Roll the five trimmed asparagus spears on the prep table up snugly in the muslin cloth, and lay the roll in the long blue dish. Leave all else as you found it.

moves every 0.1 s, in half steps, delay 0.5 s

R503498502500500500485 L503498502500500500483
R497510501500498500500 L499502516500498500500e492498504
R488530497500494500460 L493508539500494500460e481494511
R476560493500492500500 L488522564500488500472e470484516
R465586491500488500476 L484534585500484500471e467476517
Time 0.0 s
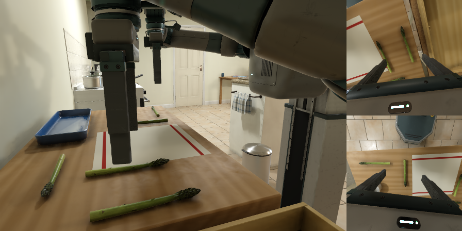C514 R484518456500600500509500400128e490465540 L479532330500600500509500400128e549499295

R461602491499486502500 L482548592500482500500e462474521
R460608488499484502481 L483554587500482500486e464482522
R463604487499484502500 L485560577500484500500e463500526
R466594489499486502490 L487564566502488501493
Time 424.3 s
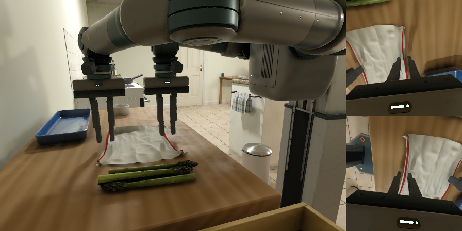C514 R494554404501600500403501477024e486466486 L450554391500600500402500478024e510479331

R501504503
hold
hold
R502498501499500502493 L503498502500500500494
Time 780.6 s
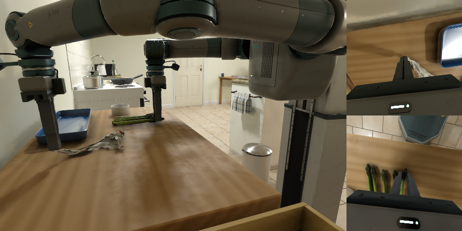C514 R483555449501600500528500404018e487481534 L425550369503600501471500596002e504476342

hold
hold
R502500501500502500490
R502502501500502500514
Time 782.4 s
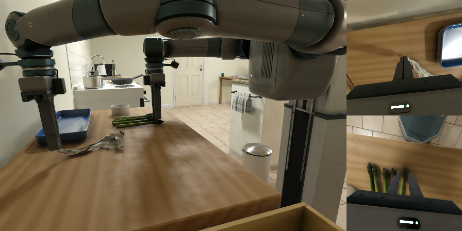C514 R482552449501600500527500404028e487480534 L425550369503600501471500596002e504476342

hold
hold
hold
R495490482500514500504
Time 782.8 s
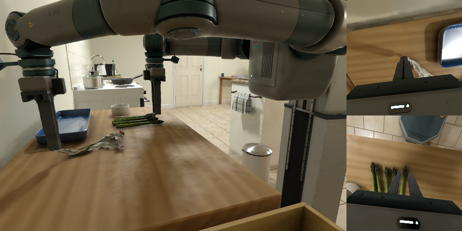C514 R483548450500600500527500404026e487477534 L425550369503600501471500596002e504476342

R489484462499526502500e491488460
R482480447499534502500e488486446
R479482441500538500500e488486439
R479484441500538500500
R479484441500538500500
R479486441499538502504
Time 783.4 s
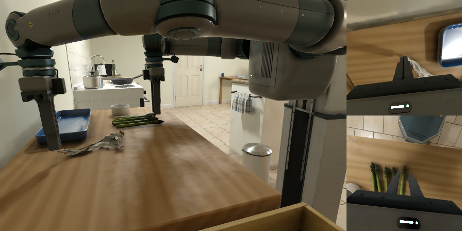C514 R482547448500600500524500403030e487476533 L425550369503600501471500596002e504476342

R478488440499538502500
R479490441499538502500
R479490441499538502500
R481492442499538502500
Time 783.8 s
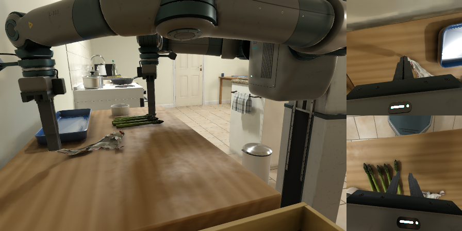C514 R478545438501600501502501400030e485474524 L425550369503600501471500596002e504476342

R481492442499538502500
R482496440499538502500
R482500437497538501500
R479502433497538501500
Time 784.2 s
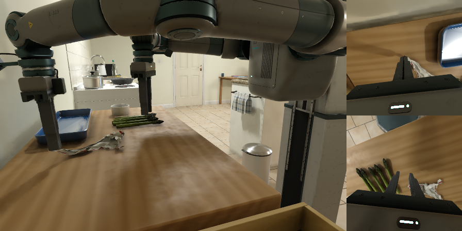C514 R475543428500600501480501402034e484472513 L425550369503600501471500596002e504476342

R479504431499538502500
R478504428499536502500
R480504429499536502504
R481506432499538502500
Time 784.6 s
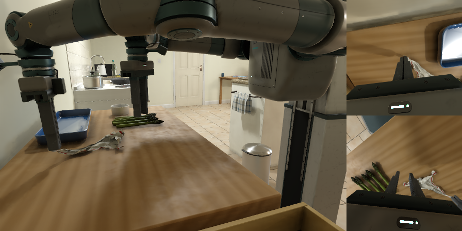C514 R471542417500600501458501409034e484472502 L425550369503600501471500596002e504476342

R482506437499538502500
R481508442499538502497
R482508447499536502500
R484508456499536502500
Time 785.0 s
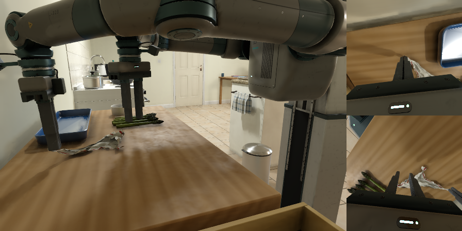C514 R467543405501600500439501421034e485473490 L425550369503600501471500596002e504476342

R487508465499536502500
R491508474499526502500
R495510482499516502500
R494514487
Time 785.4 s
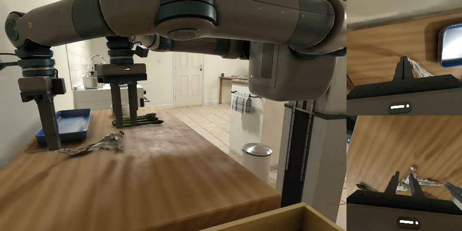C514 R464544394501600500423501436035e488474477 L425550369503600501471500596002e504476342

R495518489500504500500
R497520493500504500500
R498520496
R500514500
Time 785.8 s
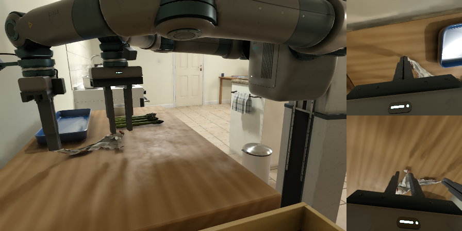C514 R462546388501600500413500451035e490475469 L425550369503600501471500596002e504476342

R502506501499502502500
hold
hold
hold
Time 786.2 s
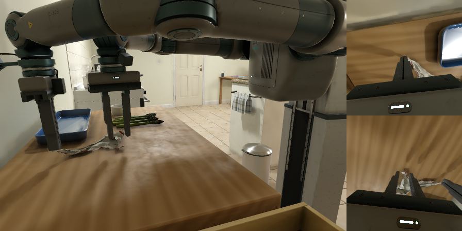C514 R461550386501600500411501454035e491478465 L425550369503600501471500596002e504476342

hold
hold
hold
R502496504
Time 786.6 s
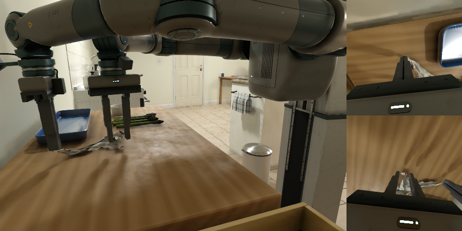C514 R460551386500600500411500455035e491479465 L425550369503600501471500596002e504476342

hold
hold
R502498504
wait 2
R502500504
R502506504
R502510504
R502512504
R502512504
R502512504
R503514502
